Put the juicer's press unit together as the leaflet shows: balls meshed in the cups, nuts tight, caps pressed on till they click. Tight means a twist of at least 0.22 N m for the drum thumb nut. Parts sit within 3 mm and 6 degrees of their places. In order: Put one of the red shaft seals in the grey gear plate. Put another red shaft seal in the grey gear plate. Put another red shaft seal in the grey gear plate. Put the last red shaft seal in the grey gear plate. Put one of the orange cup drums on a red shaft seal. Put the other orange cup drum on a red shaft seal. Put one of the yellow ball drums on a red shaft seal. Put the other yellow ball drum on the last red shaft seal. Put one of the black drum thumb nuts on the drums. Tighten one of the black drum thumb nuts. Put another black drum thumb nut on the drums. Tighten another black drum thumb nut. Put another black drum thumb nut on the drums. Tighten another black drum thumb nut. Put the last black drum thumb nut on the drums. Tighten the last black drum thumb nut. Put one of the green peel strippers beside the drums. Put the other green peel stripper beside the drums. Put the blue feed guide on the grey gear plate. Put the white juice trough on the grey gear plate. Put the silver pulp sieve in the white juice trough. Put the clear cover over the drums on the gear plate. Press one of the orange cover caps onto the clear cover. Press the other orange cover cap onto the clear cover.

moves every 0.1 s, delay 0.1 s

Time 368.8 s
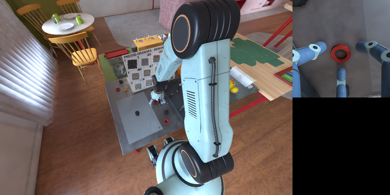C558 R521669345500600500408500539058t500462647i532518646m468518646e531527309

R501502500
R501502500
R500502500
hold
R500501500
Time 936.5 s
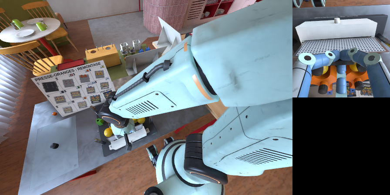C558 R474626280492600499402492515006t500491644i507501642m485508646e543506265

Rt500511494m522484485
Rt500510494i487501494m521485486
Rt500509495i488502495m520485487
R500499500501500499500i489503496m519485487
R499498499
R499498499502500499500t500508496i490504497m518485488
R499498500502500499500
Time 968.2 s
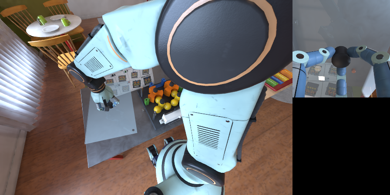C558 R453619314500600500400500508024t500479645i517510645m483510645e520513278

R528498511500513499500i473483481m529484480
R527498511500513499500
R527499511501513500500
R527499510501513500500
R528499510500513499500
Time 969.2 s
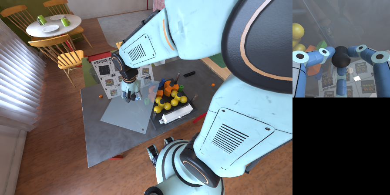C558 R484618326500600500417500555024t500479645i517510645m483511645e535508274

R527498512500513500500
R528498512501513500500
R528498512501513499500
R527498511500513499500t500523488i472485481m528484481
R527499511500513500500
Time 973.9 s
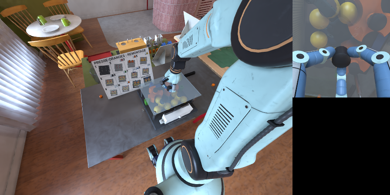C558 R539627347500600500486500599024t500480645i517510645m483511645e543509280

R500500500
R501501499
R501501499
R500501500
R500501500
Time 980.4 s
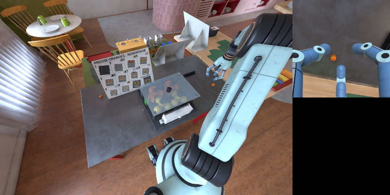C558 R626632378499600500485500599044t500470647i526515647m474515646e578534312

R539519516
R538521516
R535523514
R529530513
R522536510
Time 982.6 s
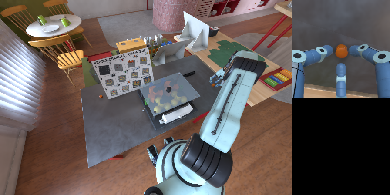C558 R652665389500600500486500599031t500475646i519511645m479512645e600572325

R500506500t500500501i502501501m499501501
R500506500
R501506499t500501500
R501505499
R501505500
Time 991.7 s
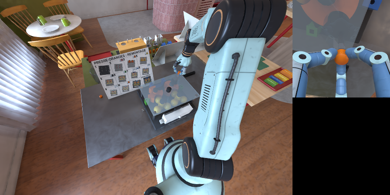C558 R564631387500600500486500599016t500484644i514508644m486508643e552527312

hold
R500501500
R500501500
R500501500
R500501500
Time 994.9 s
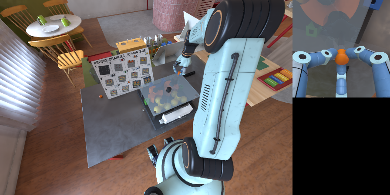C558 R564632387500600500486500599017t500484644i514509644m486508644e552527312

Rt500496500i503502500m497502500
Rt500496500i503501500
Ri502501500
Rt500499500m499501500
hold
Ri501501500m499501500
Rt500497501i503502501m497502501
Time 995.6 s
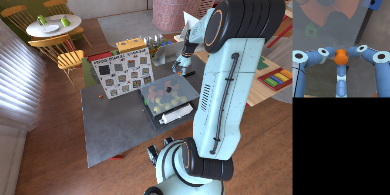C558 R564632387500600500486500599026t500479644i518511644m482511644e552527312

Rt500495502i504502502m496502502
Rt500495502i504502502m496502502
Rt500496501i503501501m497501501
R500501500t500498501i503501501
Ri503501501
hold
R500500500t500499501i503501501
R500497500t500498500
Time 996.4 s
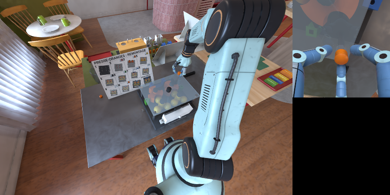C558 R564632387500600500486500599036t500474646i522513646m477513646e552527312

R500494500t500498500
R500491500t500499500i500501500
R500489500i499500499m499500500
R500487500
R500489500
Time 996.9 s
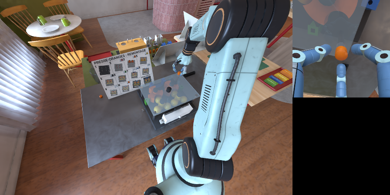C558 R564628387500600500486500599039t500472647i524514647m477513646e551526310

R500494500
Ri500500501
hold
hold
R487486494500497500500
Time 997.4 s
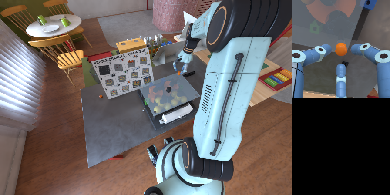C558 R564625387500600500486500599039t500472647i524514647m476513646e551525309

R473474488500494500500
R463476484500493499500
R460487484500494499500
R456495485500494500500
R455500485500493500500
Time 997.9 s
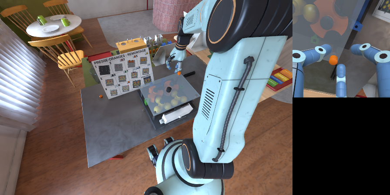C558 R547616380501600501476499597039t500472647i524514647m476513646e545519301

R455501484500493500500
R456501485500494500500i501500500m500501501
R455501486499494500500
R454501485499493500500
R454501485500493500500
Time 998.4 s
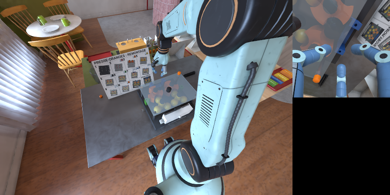C558 R522616372502600501464500593040t500472647i524514647m476514647e538516295

R455500485500494500500
R456501484500494500500
R455502484500493500500
R455501484500493500500
R456500484500494500500
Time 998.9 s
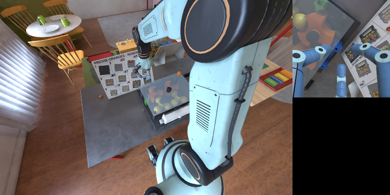C558 R497617364503600502452500588040t500472647i524514647m476514647e531516293

R456500483500494500500
R456501483499493500500m499500500
R455502484499493500500
R455502486500494500500
R455502489500494500500
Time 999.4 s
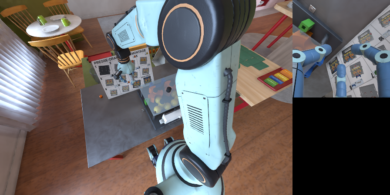C558 R473617355504600502442501581040t500472647i524514647m475514647e522519293

R454502491500493500500
R454504493500493500500
R453505493499493500500
R454506494500494500500
R454506495500494500500
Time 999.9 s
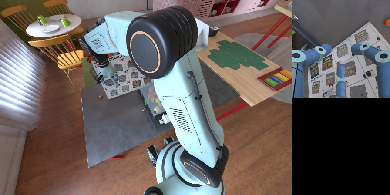C558 R448619351505600502432502573040t500472647i524514647m475514647e508527296

R452506495500494500500
R452506496500494500500t500499500
R454508498500493500500
R456513500500494500500
R460523503500495500500
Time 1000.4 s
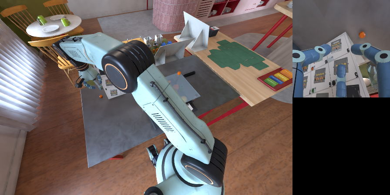C558 R422623349507600502424504565041t500471647i524514647m475514647e490543299

R465532507500496500500
R475538512
R484541515501499501500
R491538515
R493536513
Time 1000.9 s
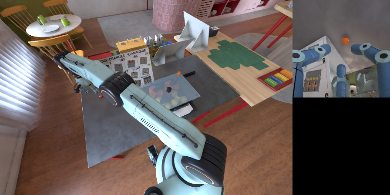C558 R408641354507600502421504561041t500471647i524514647m475514647e476572304

R495535510
R498533508e497546503
R501529506
R502523504
R502514503e501498502
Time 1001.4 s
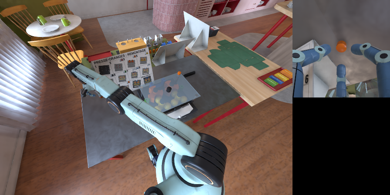C558 R407659359507600503421504561041t500471647i524514647m475514647e473596306

hold
R500501500
hold
hold
hold
R500502501
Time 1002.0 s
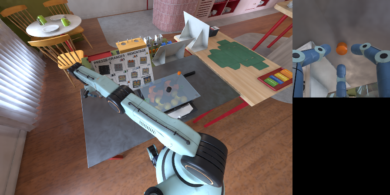C558 R407661359506600503421503561041t500471647i524514647m475514647e474595307

R500504501t500501500m501500500
R501506501
R501506501
R501506501t500501500i499500500m501499500
R501506500t500501500
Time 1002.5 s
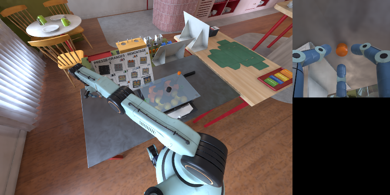C558 R408663360506600503421503561040t500472647i524514647m476514647e474596307

R500505501
R500505501t500501500i498499500m501499500
R500506500t500501500
R500506500
R500506500t500501500i498499499m503499499
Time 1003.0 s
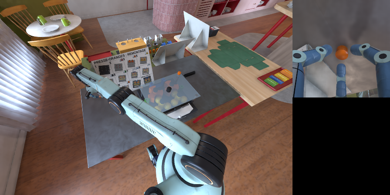C558 R408666360506600503421503561037t500474647i523513647m477513647e474598307

R500505500i500500499m501500500
R500504500
Ri501500500
hold
hold
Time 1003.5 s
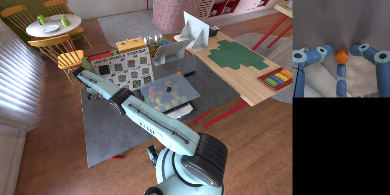C558 R408669360506600503421503561035t500474647i522513646m478513647e474600307

Rt500505500i497498501m504497500
hold
Ri496498500
Rt500503499i495497498m506497498
Rt500509497i489494495m513493494
Rt500517492i479488488m522487487
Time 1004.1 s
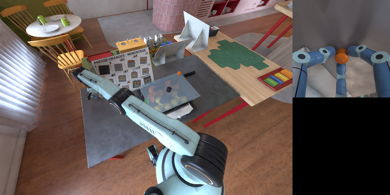C558 R408669360506600503421503561023t500480646i517510646m484509646e474600307

Rt500525486i471483479m530483478
Rt500524485i471484478m530483477
Rt500522487i473486481m528484479
Rt500520489i475487483m526484481
Rt500519489i475488483m525484481
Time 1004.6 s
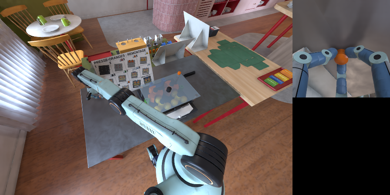C558 R408669360506600503421503561016t500484645i515507644m486508645e474600307

hold
Rt500518490i475488484
R500499500
R500493500
R500486498
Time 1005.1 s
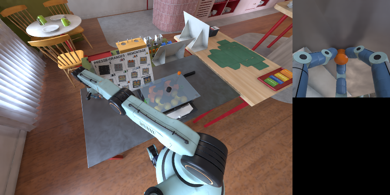C558 R408668360506600503421503561016t500484645i514508644m486508645e474600307

R500479496
R500472494499500500500
R503466489
R509464484
R515464480500500501500
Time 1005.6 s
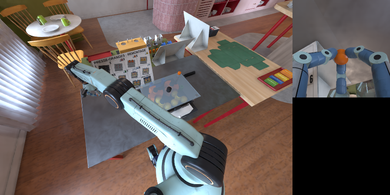C558 R409654356506600502421503561016t500484645i514508644m486508645e475583306

R519468478
R519469476
R518470475
R521472476499500500500
R525474478
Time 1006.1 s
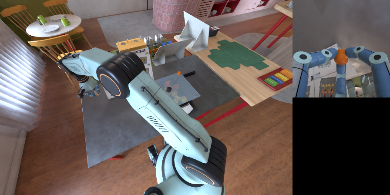C558 R418637344505600503421502561016t500484645i514508644m486508645e485550299

R530478480499500500500i475489484m526485482
R533483482
R537487485499500500500
R539489487
R539490487499500500500
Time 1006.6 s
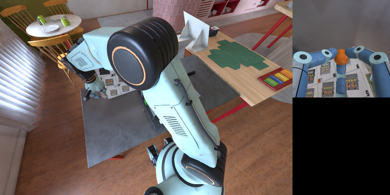C558 R436627333503600502421501561016t500484645i514508644m486508645e500529291

R539491486
R538491486499500500500t500517491
R538491487
R538490487499500500500i476490485m526486482
R537489486
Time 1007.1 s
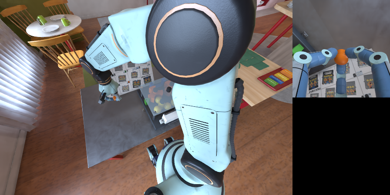C558 R457622326502600502420500561016t500484645i514508644m486508645e517516283

R538488486
R539489486499500500500
R539491485
R539493485
R539494486
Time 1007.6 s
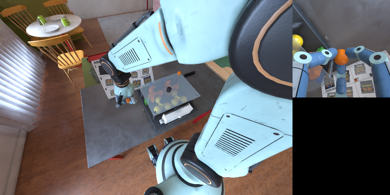C558 R479616317500600501420500561016t500484645i514508644m486508645e534508272

R539496488499500500500
R540498490
R540499490
R541501491
R539504492
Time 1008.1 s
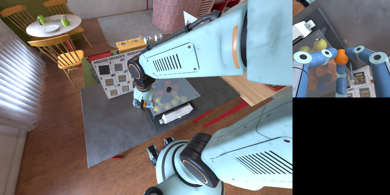C558 R501615311500600500420500561016t500484645i514508644m486508645e549505258

R532510493
R524515495
R513516498
R505514500
hold
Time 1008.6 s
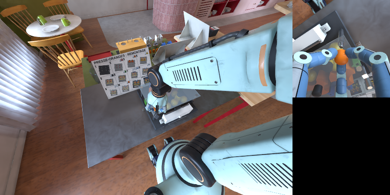C558 R514621308500600500420500561016t500484645i514508644m486508645e553505251

R500502500
hold
hold
R500501500
R500503500
R500505501
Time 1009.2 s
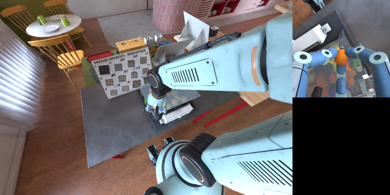C558 R514623308500600500420500561016t500484645i514508644m486508645e552505252

R499506501
R499507500t500516492i475491485
R500507500
R500505500
R500504500
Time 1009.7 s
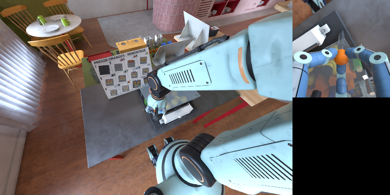C558 R514626308501600500420500561016t500484645i514509644m486508645e550505255

hold
Rt499515492i477491486m525487483
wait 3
R500501500
R500502500
R500502500
